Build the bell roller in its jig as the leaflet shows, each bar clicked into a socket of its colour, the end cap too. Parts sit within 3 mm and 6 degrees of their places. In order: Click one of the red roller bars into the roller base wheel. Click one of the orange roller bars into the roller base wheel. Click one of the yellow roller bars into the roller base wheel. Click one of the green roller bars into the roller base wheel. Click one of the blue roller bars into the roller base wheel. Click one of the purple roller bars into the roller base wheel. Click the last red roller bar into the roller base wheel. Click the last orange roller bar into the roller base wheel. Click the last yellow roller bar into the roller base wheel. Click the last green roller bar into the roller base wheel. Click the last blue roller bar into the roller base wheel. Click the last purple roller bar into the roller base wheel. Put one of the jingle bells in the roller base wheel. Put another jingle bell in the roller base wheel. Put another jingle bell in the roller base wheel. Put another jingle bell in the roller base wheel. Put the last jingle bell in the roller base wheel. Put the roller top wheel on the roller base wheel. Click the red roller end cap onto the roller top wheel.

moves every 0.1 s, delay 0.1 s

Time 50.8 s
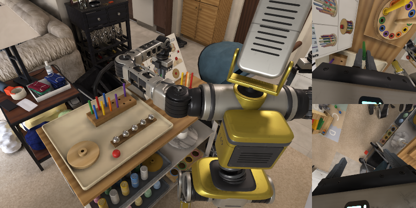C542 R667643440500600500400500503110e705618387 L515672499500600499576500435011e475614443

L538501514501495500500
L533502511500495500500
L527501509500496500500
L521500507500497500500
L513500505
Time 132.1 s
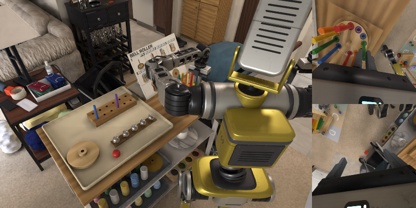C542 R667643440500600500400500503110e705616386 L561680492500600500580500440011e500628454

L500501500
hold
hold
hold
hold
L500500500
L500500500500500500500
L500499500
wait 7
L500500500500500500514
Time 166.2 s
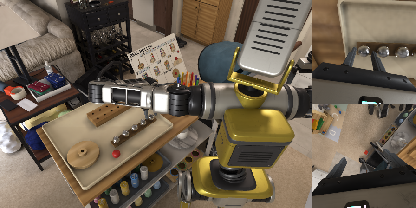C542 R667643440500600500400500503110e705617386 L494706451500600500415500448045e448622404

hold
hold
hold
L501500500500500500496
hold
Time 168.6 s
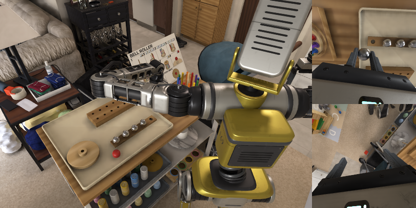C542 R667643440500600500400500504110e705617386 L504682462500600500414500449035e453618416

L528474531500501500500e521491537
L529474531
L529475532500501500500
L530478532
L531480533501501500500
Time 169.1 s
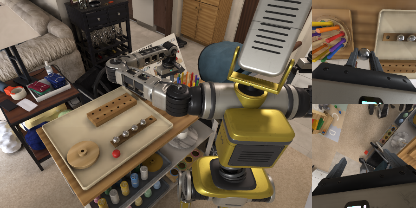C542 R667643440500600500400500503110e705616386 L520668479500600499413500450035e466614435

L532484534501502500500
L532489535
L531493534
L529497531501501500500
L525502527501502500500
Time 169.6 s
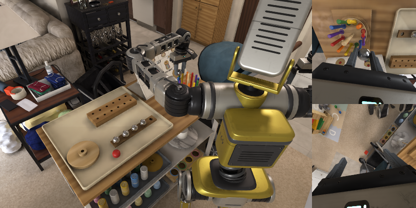C542 R667643440500600500400500503110e705616386 L537661497500600499412500452035e486611450

L520506523
L514511516
L508514509
L503512504
L501508501
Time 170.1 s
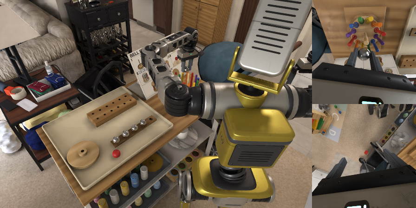C542 R667643440500600500400500503110e705616386 L545666506500600500411500453035e496613454

L500506500
L500505500
L499504500
hold
L499501500
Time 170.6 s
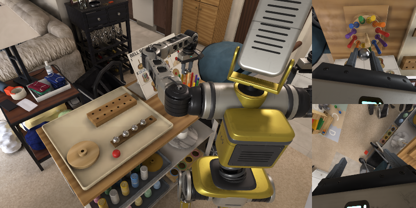C542 R667643440500600500400500503110e705616386 L545669506500600500412500453035e496615454

hold
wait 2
L500501500
L500504500
L500506500
L500506500
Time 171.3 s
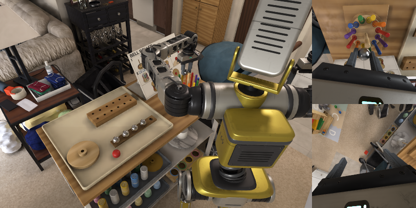C542 R667643440500600500400500504110e705616386 L545670506500600500412500453035e496615454

L501505500
L501505500
L500506500
L500506500
L500506500
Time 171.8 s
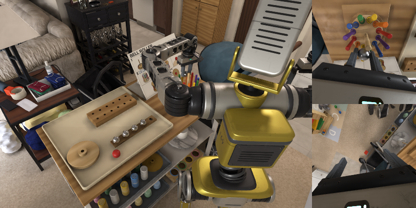C542 R667643440500600500400500503110e705616386 L545673506500600500412500453035e496617454

L500505500
L500505500
L500506500
L500506500
L500506500
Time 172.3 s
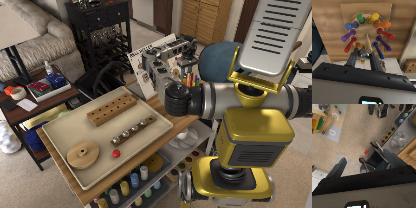C542 R667643440500600500400500503110e705616386 L545676506500600500412500453035e496618454

L500506500
L500506500
L500506500
L500506499
L500506499
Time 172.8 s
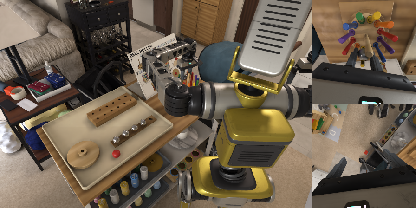C542 R667643440500600500400500503110e705616386 L545680506500600500412500453035e496620454

L500505500
L500505500
L500506500
L500506500
L500505500
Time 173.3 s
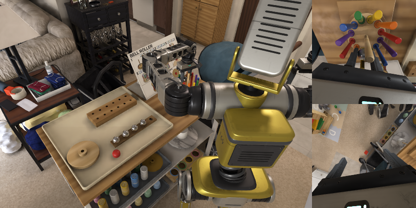C542 R667643440500600500400500503110e705616386 L545683506500600500412500453035e496621454

L500505500
L500504500
hold
hold
hold
L500500500500501500515
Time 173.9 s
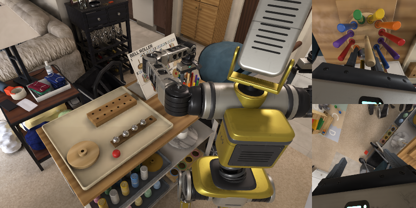C542 R667643440500600500400500503110e705616386 L545684506500600500412500453035e496622454

L500500500500501500508
L500500500500500500496
L500500500500500500497
hold
hold
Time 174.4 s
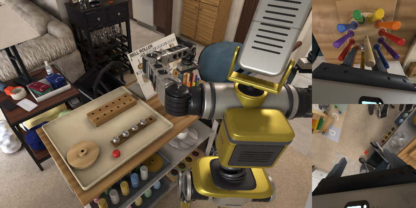C542 R667643440500600500400500503110e705616386 L545684506500600500411500454042e496622454

hold
hold
L500496500
L500490500
L500481500
L500473500
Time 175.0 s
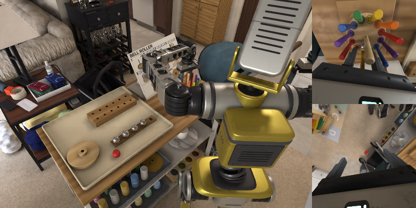C542 R667643440500600500400500503110e705616386 L545682506500600500411500454042e496620454

L500466499
L498462498500499500500
L494466494500498500500
L490473490499498500500
L484483484499497500500e479490491
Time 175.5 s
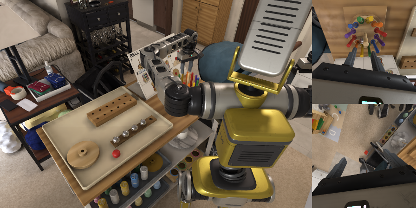C542 R667643440500600500400500503110e705616386 L544664504500600500412500453042e492612452

Re500502501 L479491478500495500504e471493487
L473499471500494500500
L469505466499494500500
L466511465499494500500
L465516464500494500500
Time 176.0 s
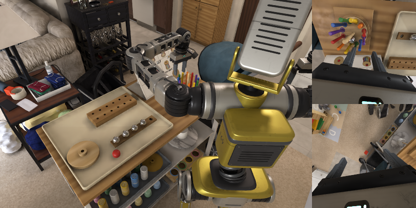C542 R667643440500600500400500504110e705617386 L530662490500600500417500445046e473612441

L465519464499495500500
L466520465499495500500
L467520466499495500500
L468519467500495500500
L468519466500495500500
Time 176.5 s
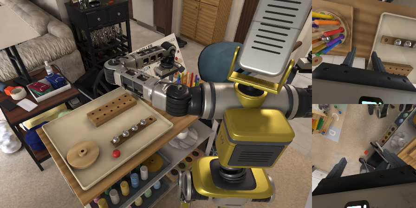C542 R667643440500600500400500504110e705617386 L512672471500600500423500437046e456616422

L467520465499495500500
L466520464499496500500
L466520465500496500500
L468521466500495500500
L470523469500495501500
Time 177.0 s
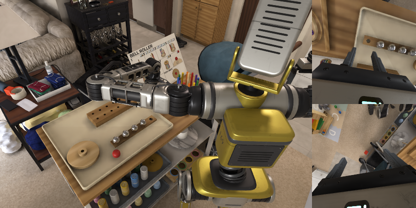C542 R667643440500600500400500503110e705617386 L494683452500600501428501430046e446616396

L476527475500496501500
L483531481
L490533489499499500500
L495532495
L499527499
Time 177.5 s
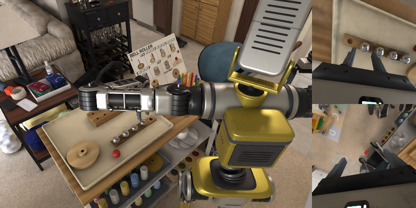C542 R667643440500600500400500504110e705617386 L484699442500600500432500427046e445616389

L501521500
L501514500
L500508500
L500504500
hold
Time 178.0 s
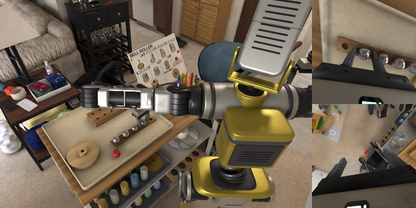C542 R667643440500600500400500503110e705617386 L484707442500600500432500427046e445618392

L500500500
L500499500500500500496
hold
L500500500500500500496
hold
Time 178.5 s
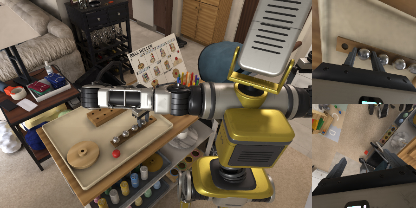C542 R667643440500600500400500503110e705617386 L484707441500600500432500427038e445618392

L500500500500500500496
L500500500
L500500500500500500496
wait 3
L500496500
L500491500
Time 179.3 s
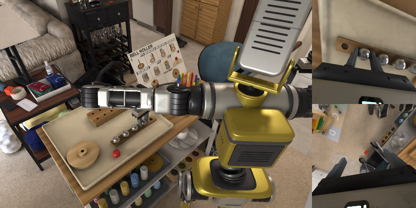C542 R667643440500600500400500503110e705617386 L484707441500600500432499427035e445617391

L500482500
L501475501
L505469503
L510467507500499500500
L518470512500498500500
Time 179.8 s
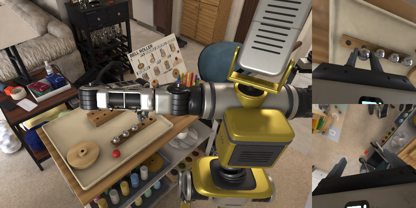C542 R667643440500600500400500503110e705617386 L485695442500600500432500426035e445615388

L526476517500498500500
L533479521500497500500
L538481524500497500500e509503546
L540482526500497500500e514499549
L540482527500497500500
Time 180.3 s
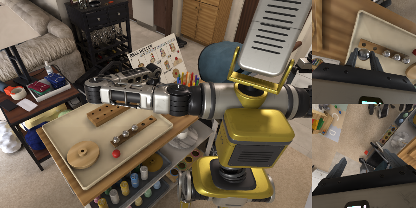C542 R667643440500600500400500503110e705617386 L502682453499600500436500423035e449617408

L540483525500497499500
L539482526500497499500
L539481526500497500500
L539482525501497500500e529492539
L539482525501497500500
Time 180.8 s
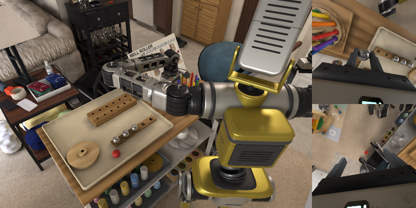C542 R667643440500600500400500503110e705617386 L523672467500600499441499420035e463615432

L538483527500497500500
L537487529500498499500
L535490530501498499500
L531494529501498500500
L527497529
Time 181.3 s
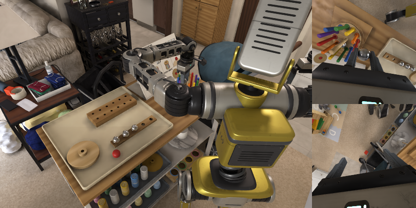C542 R667643440500600500400500504110e705617386 L543665482500600500445500417035e482613448

L523501527500499500500
L519505524
L514512518501499500500
L510517512
L505522506
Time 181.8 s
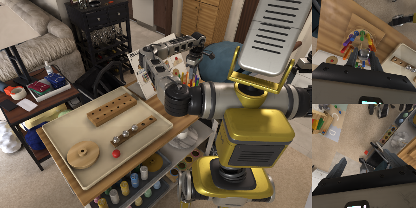C542 R667643440500600500400500503110e705617386 L554668494500600500446499416035e495615454

L502526502
L500526500
L499522500
L500517500
L500513500
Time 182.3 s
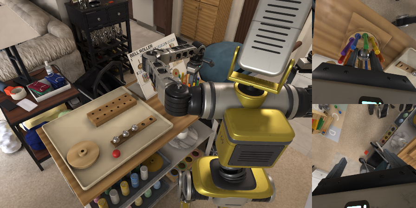C542 R667643440500600500400500503110e705617386 L554681495500600500446500416035e496620454

L500509500
L500506501
hold
hold
hold
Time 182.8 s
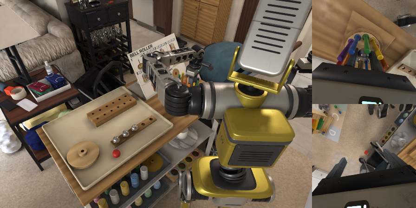C542 R667643440500600500400500504110e705617386 L555684495500600500446500416035e496622454

L500500499500500500515
L500500500500500500508
L500500500
L500500500500500500496
hold
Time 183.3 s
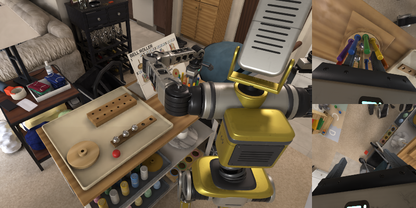C542 R667643440500600500400500503110e705617386 L555684495500600500446500416046e496622454

L500500500500500500496
hold
hold
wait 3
L500495500
L500490500
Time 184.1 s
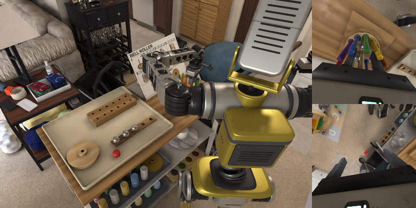C542 R667643440500600500400500503110e705617386 L555684495500600500446500416042e496622454

L500481500
L500473500
L499465500
L498462498
L493467494500499500500
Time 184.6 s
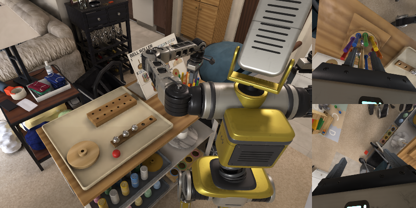C542 R667643440500600500400500503110e705617386 L554670495500600500446500416042e495614454

L488474490500498500500
L480484485499497500500
L473492481499496500504
L466500475500496500500e463498480
Re500501501 L462505471500496500500e459500475
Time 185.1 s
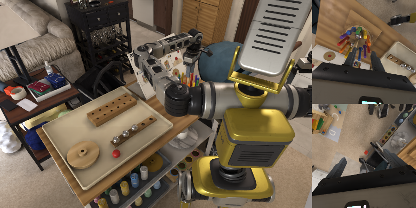C542 R667643440500600500400500504110e705618386 L544660488500600500451500413046e481611447

L460510469499496500500e459504471
L460513468499496500500
L461516468500496500500
L462517469500497500500
L462517470499497500500
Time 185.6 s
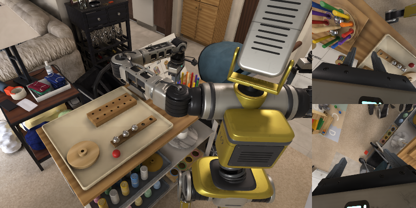C542 R667643440500600500400500503110e705617386 L523667471500600501457501410046e460614429

L461517471499497500500
L461517470499497501500
L461517469500497501500
L461517470500497500500
L462517470500497500500
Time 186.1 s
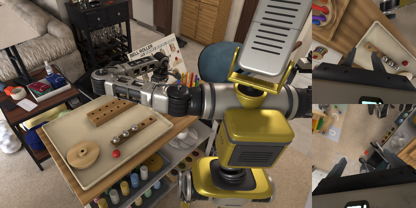C542 R667643440500600500400500503110e705617386 L502676454500600500462500407046e448616403

L462516470499497500500
L461516470499497500500
L462518471500497500500
L464520472500497500500
L471525477500497501500e502496469
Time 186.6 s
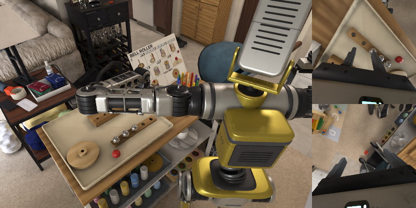C542 R667643440500600500400500503110e705617386 L481686438501600500467500405046e445613376

L479529484
L488531491500499500500
L495531495
L499527499
L500522500
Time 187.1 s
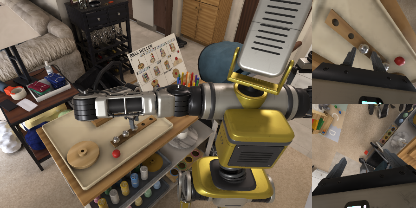C542 R667643440500600500400500504110e705617386 L473701432500600500470500405046e445613375

L500515500
L500509500
hold
L500501500
L500500500500500500496
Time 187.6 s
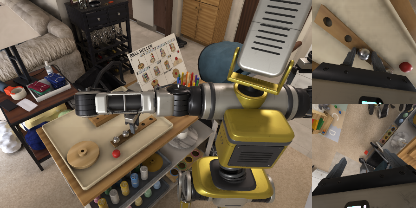C542 R667643440500600500400500503110e705617386 L473707432500600500470500405046e445614378

hold
L500500500500500500496
hold
L500500500500500500496
hold
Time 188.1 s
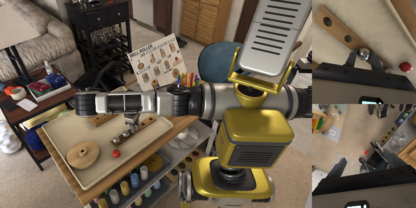C542 R667643440500600500400500503110e705617386 L473707432500600500470500405035e445614378

L500500500500500500496
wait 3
L500495500
L500490500
L500481500
L500474501
